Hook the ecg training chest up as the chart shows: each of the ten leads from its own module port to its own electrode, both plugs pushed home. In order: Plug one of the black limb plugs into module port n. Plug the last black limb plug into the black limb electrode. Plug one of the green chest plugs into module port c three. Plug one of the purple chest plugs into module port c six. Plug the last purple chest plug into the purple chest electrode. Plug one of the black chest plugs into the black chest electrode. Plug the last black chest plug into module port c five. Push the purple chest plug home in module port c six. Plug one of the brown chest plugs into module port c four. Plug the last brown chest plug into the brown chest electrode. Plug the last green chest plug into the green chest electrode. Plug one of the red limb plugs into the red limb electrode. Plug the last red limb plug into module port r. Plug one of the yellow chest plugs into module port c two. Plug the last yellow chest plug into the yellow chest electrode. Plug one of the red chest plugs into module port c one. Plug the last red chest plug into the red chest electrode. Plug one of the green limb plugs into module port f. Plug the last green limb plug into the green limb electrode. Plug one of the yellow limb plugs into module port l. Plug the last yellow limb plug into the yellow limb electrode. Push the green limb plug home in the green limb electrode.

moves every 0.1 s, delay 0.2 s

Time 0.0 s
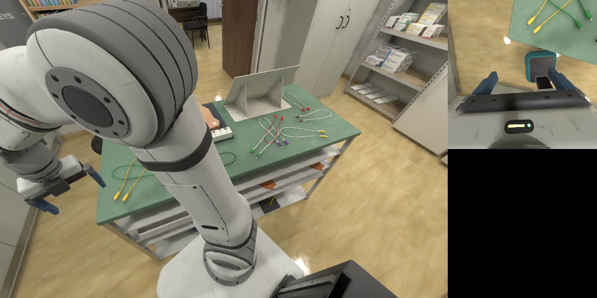C548 R396617306501600498575501566110e480517287 E458548

hold
E490499
E465496
E435492
E414489
E413489
E434492
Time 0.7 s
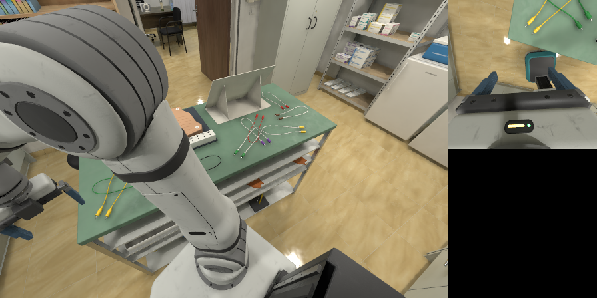C547 R385617288502600498563501577110e471518282 E448547

hold
hold
hold
hold
hold
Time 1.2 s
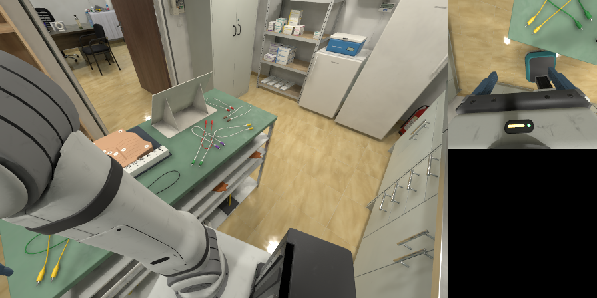C545 R374618253502600498540501592110e458518272 E432545

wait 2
B501500495
B505500482
B509500462
R498501502 B513500443
R499500502 B516499426
B518499415
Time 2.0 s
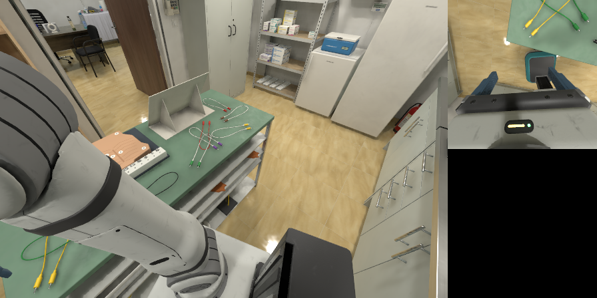C545 R374618253502600498539501592110e457518272 E432545

B517498408
R500501501 B514498410
B512497422
B509494443
B504494464
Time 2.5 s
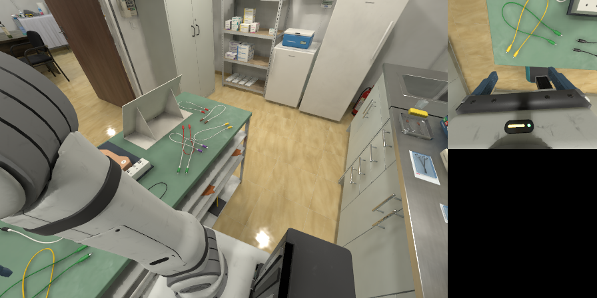C545 R374618253502600498539501592110e458518272 E432545

R501499498
hold
R500500499
hold
hold
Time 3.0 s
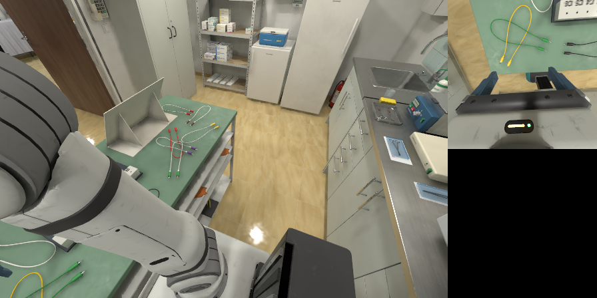C545 R373618253502600498539501592110e457518272 E432545

hold
hold
hold
hold
R499501510500502500500 B500500500
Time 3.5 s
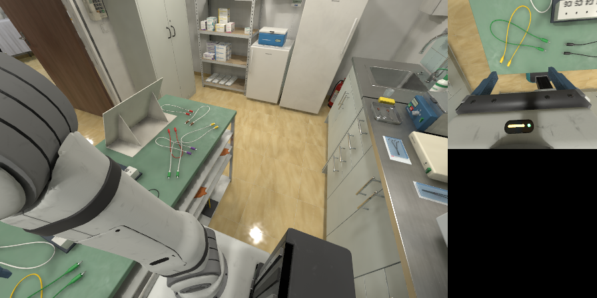C545 R374618253502600498539501592110e457518272 E432545

R496503521500505500500
R492504533500508500500
R489505540500511500500
R487505543500512500500
R487506543500511500500
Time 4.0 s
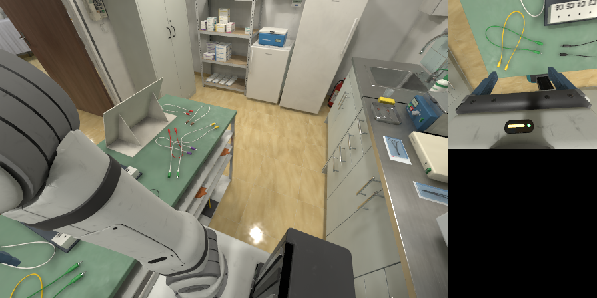C545 R372619259502600498544501590110e456519274 E432545

R488506544501511500500
R489506545501511500500
R489506546501512501500
R489506546500512500500
R489505545500511500500
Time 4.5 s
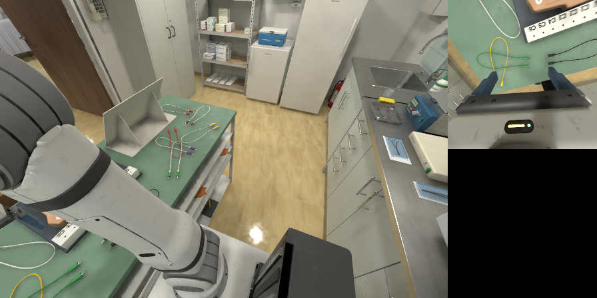C545 R365622285502600497563501577110e449521280 E432545

R489504543501511500500
R489504543501512500500
R488503542501511500500
R490503540501510500500
R493503535500509501500
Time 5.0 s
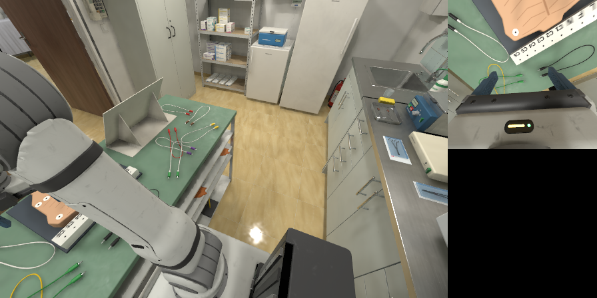C545 R359625307502600497577501563110e441525289 E432545

R495502526500507501500
R495501518501504500500
R497501509501502500500
hold
hold
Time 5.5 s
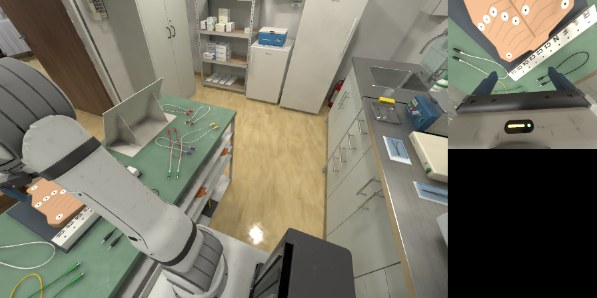C545 R354626327501600497587501550110e435529296 E432545

hold
hold
hold
R497499503500504500500
R494498506500508500500
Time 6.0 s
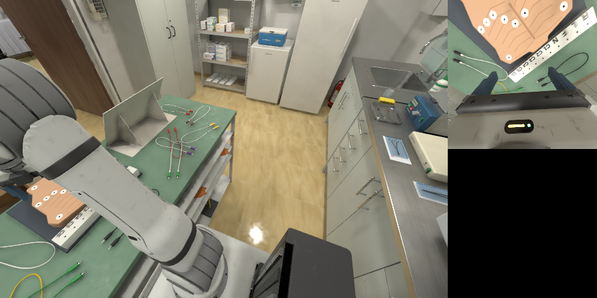C545 R354626327501600497587501549110e436529296 E432545

R490498510500512500500
R488497513500515500500
R488496515500517500500
R488496516500517500500
R489497515500517500500
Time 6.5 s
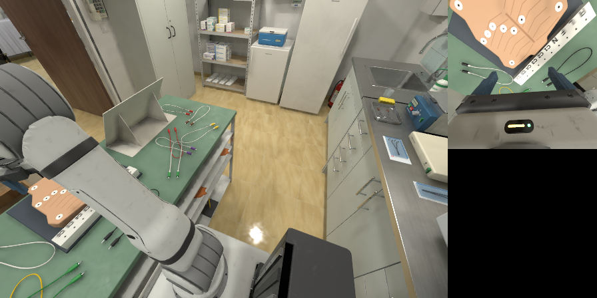C545 R350625332500600497594501534110e432531298 E432545

R489497514500517500500
R489497514500517500500
R488497514500517500500
R488497514500517500500
R488496514500517500500
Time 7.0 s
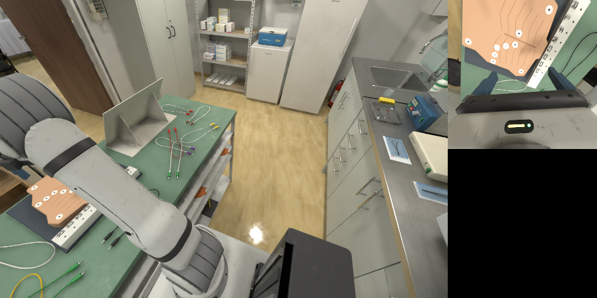C545 R344624341500600497600500502110e427536303 E432545

R488495514500517501500
R488496513500517500500
R488497514500516500500
R488497514500516500500
R489497514500517500500
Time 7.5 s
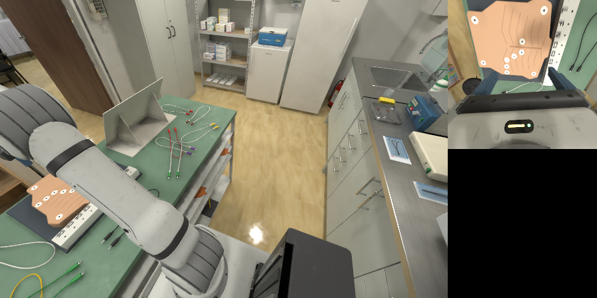C545 R337621349499600497595500470110e421542308 E432545

R489497514501517500500
R489497513501515500500
R490497511500513500500
R493498509500510501500
R495499506500507501500
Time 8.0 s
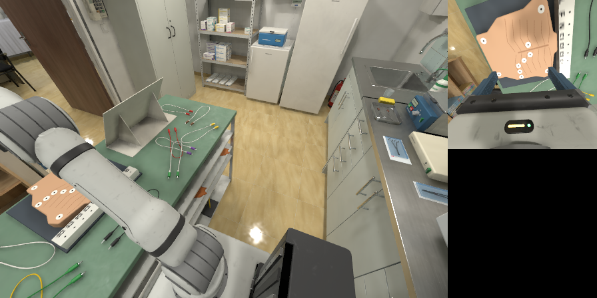C545 R332620357499600498582500443110e415550312 E432545

hold
R499499501500501500500
hold
hold
R501498509503502501500
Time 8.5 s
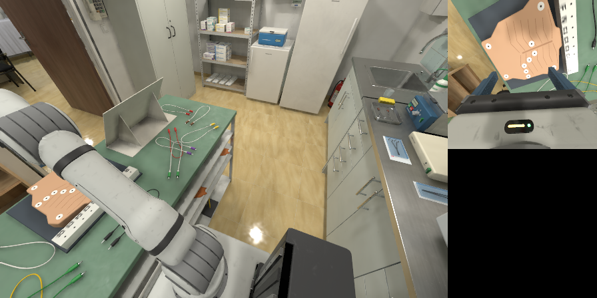C545 R329619360498600498575500434110e413554314 E432545

R502495519507504502500
R502490530510506504500
R502485537513508505500
R501483539514509505500
R501483539514510505500
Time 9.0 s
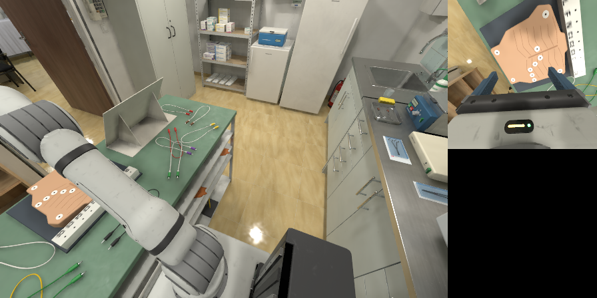C545 R330617368495600507571509430110e414553315 E432545

R503483540515510506500
R504484541515509506500
R505484540515509505500
R504484541515510505500
R504484541515510506500
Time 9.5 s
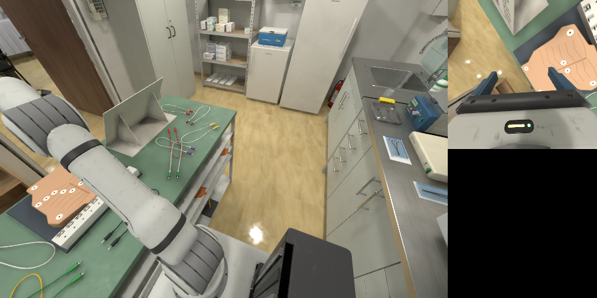C545 R332607390489593534556534424110e417551318 E432545

R505484541515509506500
R504485540515509505500
R504485541514510505500
R504484541514510505500
R506483540515509505500
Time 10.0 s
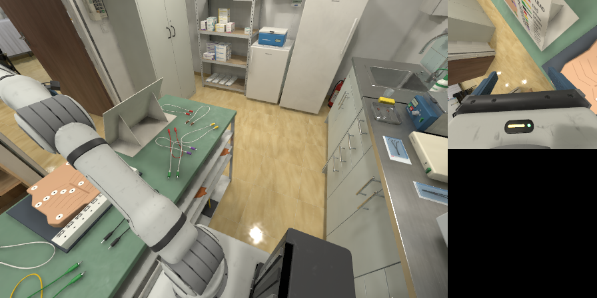C545 R334598412488579560538559429110e417554322 E432545

R505484535514508505500
R504487530512507504500
R503490522509506503500
R502492514506504502500
R501495507
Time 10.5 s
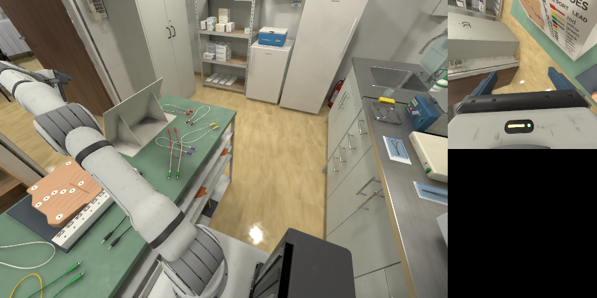C545 R338589432494562579521578441110e414562328 E432545

hold
R500500500501500500500
hold
hold
hold
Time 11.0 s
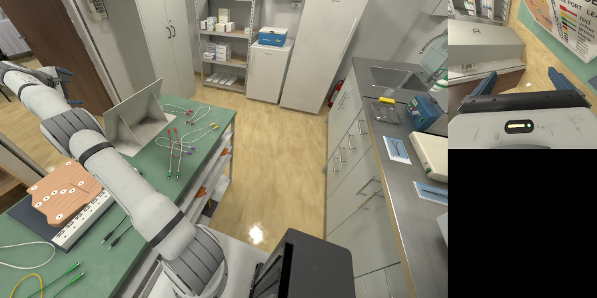C545 R338587436495557582517581444110e413565329 E432545

hold
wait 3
R496506492497498499460
R491513482494495498460
R487521472490493497460
R486527465487491496460
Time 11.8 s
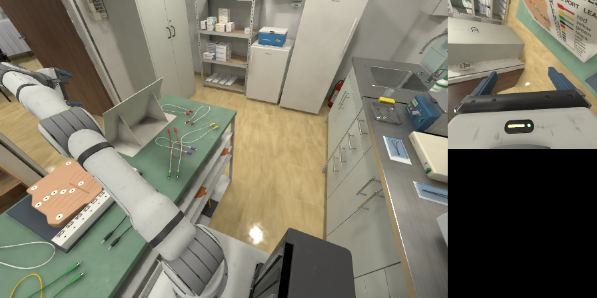C545 R337589433494559580519580443110e413565329 E432545

R486530461486489495460
R486528458486489495460
R487526456486489496460
R488527456486489496460
R491525455486489497468
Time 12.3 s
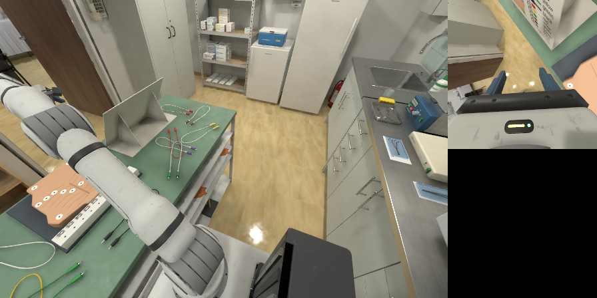C545 R329604414487577563536563431067e413560323 E432545

R494523454487489497500
R496520452487490497500
R496520450486490497500
R496520449486490498500
R496519449487489499500
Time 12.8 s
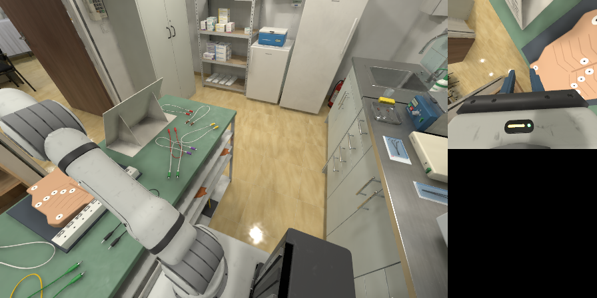C545 R324618389482590539554543427030e414554317 E432545

R497517449487489499500
R499515448487490499500
R501514447487491499500
R503511446487491499500
R505511447487490500500
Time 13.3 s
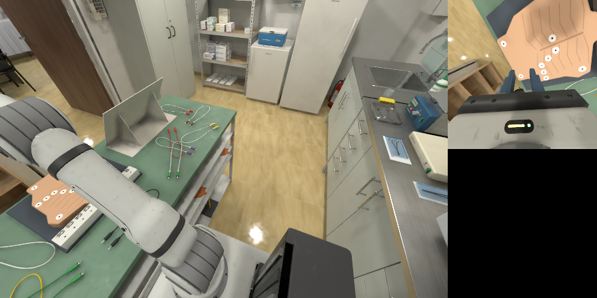C545 R322627363479596515567526431030e416549310 E432545

R507511448487490500500
R509509448487491501500
R509506448487492501500
R510505449487492501500
R510504449488492501500
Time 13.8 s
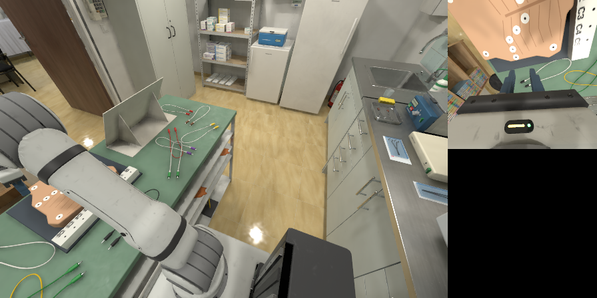C545 R325634331478597487580510440030e419543304 E432545

R512503449488493502500
R514502449487493503500
R516501451487493503500
R518501451487494503500
R520500450488495503500
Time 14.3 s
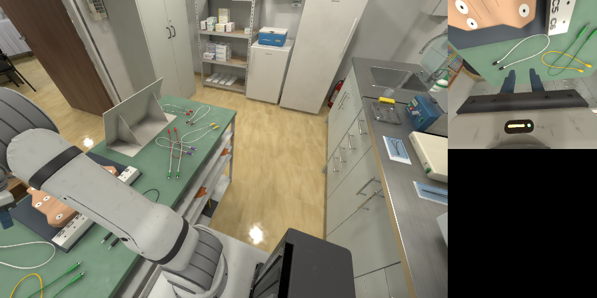C545 R331636303478590462587501451030e422538298 E432545

R522498450488495503500
R523497451488495504500
R522497452487496504500
R523496453488498505500
R524495455488499505500
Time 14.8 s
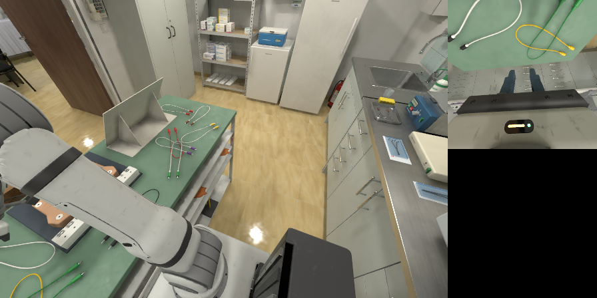C545 R342636276477578442591497459030e428532291 E432545

R526493457489499505500
R527492459489500505500
R526493463491501505500
R524495469493501505500
R519497478494501503500
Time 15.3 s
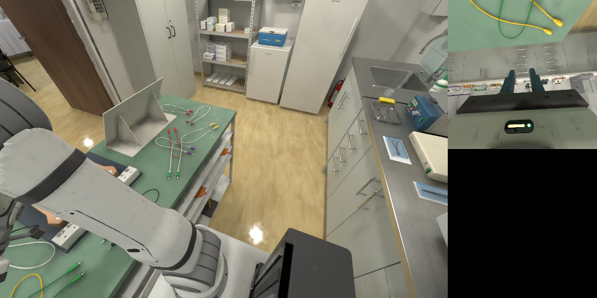C545 R355633252471562427592498461030e436527285 E432545

R514498487496501502500
R507499494498501501500
R503499498
hold
hold
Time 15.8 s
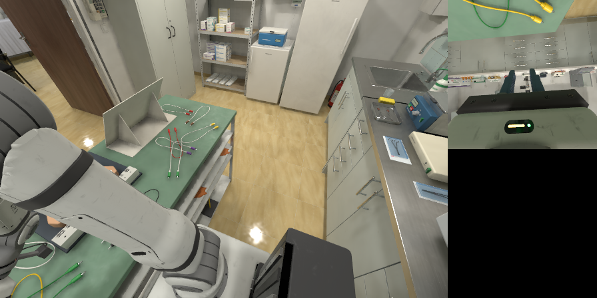C545 R362631244466555424591500459030e442524281 E432545

B499500500
B492500500
B480500500
B470500501
B468500501
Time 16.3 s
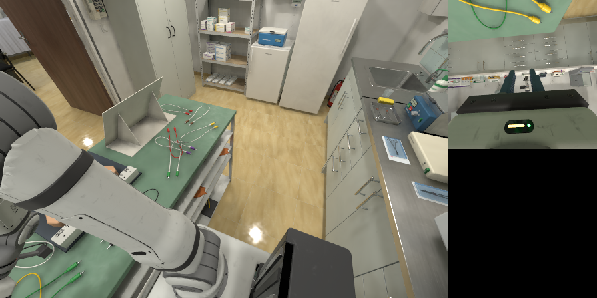C545 R363632244466555424591499459030e443524281 E432545

B475500501
B487500501
B495500498
B498500492
B500500483
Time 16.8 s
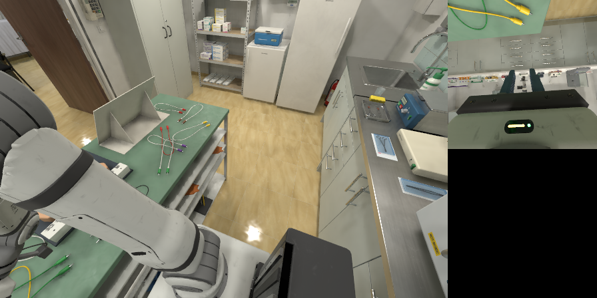C545 R362631244466555424591500459030e441524281 E432545

B500500472
B500500463
R500500501 B500500453
B500499445
B500499437
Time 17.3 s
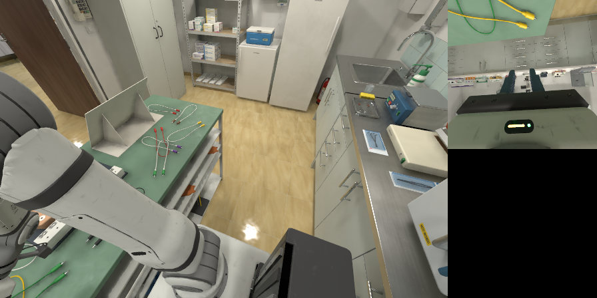C545 R362631244466555424591499459030e442524281 E432545

R500500500 B500498428
B500498419
R500500501 B500497411
R500500501 B500496403
B500495398
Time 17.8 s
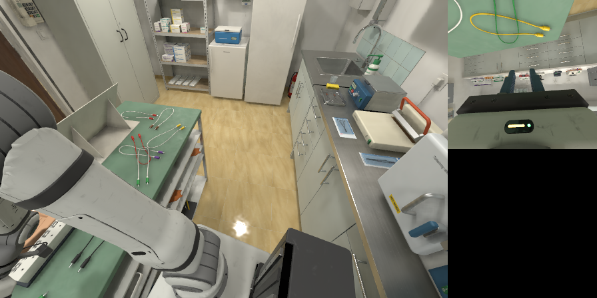C545 R362631244466555424591499459030e442524280 E432545

R499500501500501500500 B499495392
R500500500 B499494387
B500492384
B501491381
B499492374
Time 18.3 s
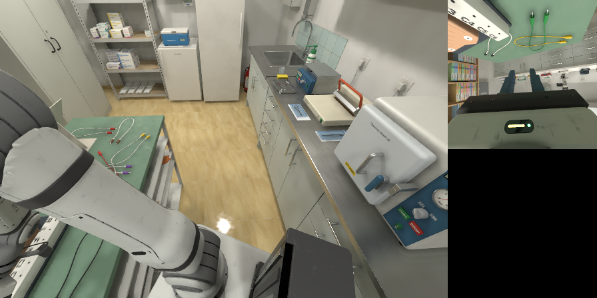C545 R362631245465555424591500458030e441524281 E432545

B501488375
R500500502 B504484384
B501489386
B500488384
B502481396
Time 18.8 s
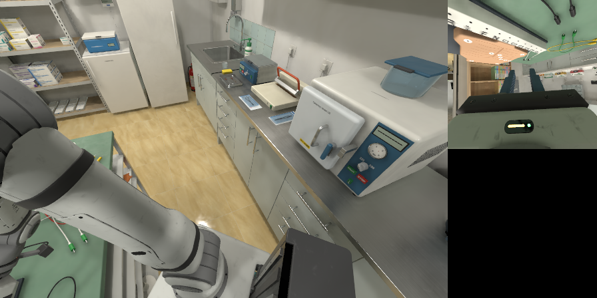C545 R362632244466555424591499458030e443524278 E432545

B500482396
B496484391
B500477403
B500475411
B496479412
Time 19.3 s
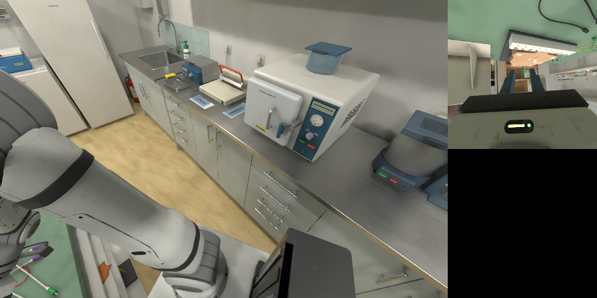C544 R362631245466555424591500459030e441524282 E432545

B497475415
B498471428
R498501504 B495473428
B495471429
B497468442
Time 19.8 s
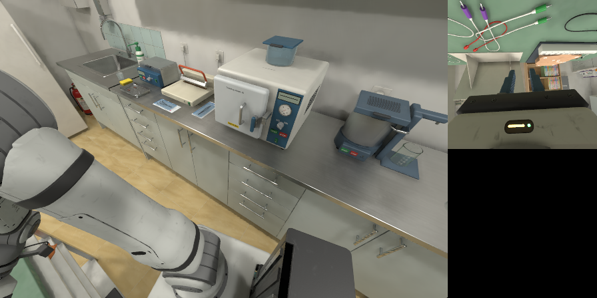C545 R362632244466555424591499458030e442524279 E432545

R499500504 B495468446
B495468451
B496465461
B496465471
R500500499500499500500 B496465477
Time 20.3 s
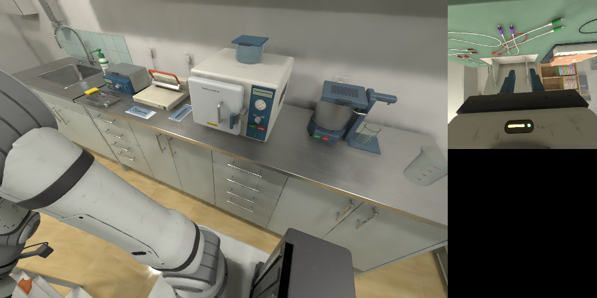C545 R362631245465555424591500458030e442524281 E432545

B498464484
B502464489
R499501501 B509464494
B518464504
B525465513
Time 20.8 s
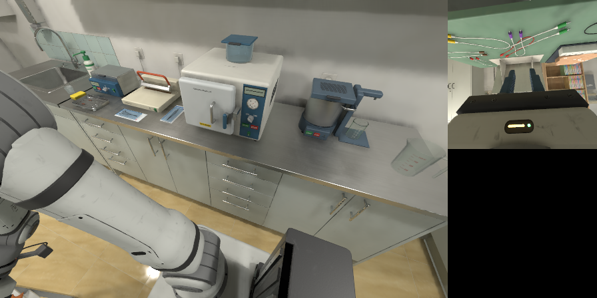C545 R362631244466555424591499459030e442524281 E432545

R499501499 B531466516
B537466518
B543467518
B547467519
B549468519
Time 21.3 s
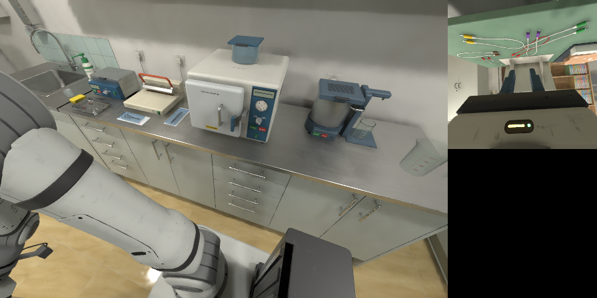C545 R362631244466555424591499459030e443524280 E432545

B550469519
B550470519
B549470519
B547471519
B543472520
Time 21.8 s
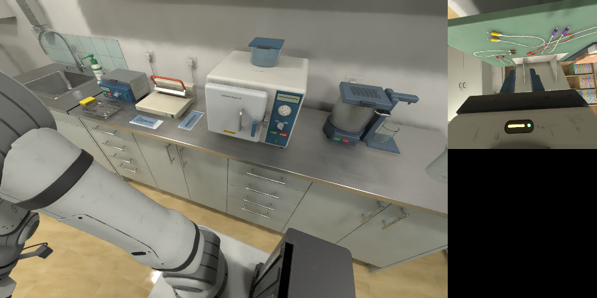C545 R362631244466555424591499459030e444524280 E432545

B538472520
B533472520
B526473520
B519473520
B512473520
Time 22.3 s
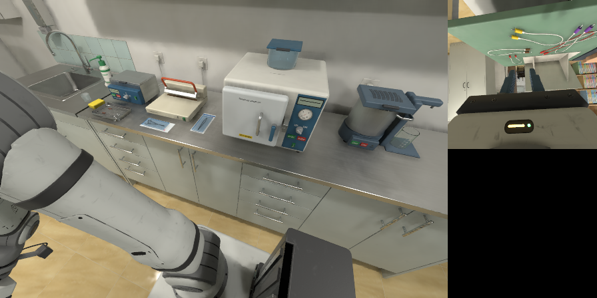C545 R362631244466555424591499459030e443524281 E432545

B505473521
B501473525
B500474524
B500475527
B500474534
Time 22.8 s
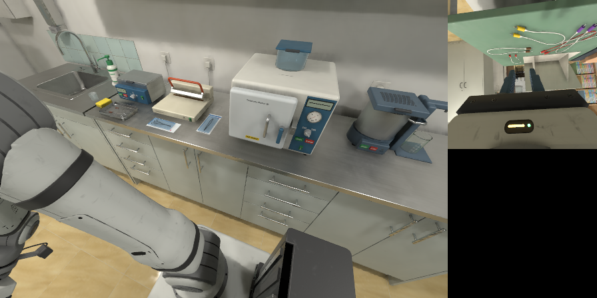C545 R362631244466555424591499459030e441524282 E432545

R501499499 B501475542
B500476550
B500476560
R501500499 B500477566
R500500499 B500477577
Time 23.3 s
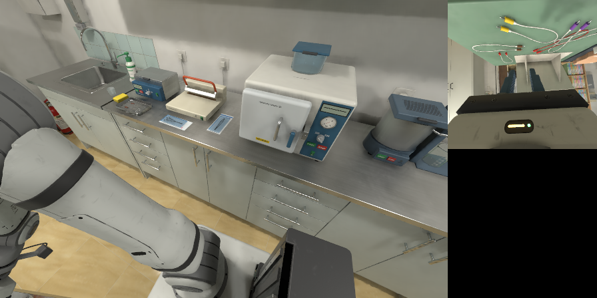C545 R363631244466555424591499459030e442524282 E432545

B500478587
B499478595
B499480602
R500501499 B499481611
R500500499 B499482618
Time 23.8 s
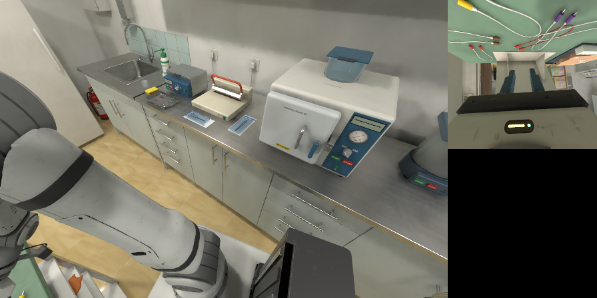C545 R362631243466555424591499459030e442524282 E432545

B498484622
B499487624
R499501499 B499488625
B499489626
R502499500 B500492625
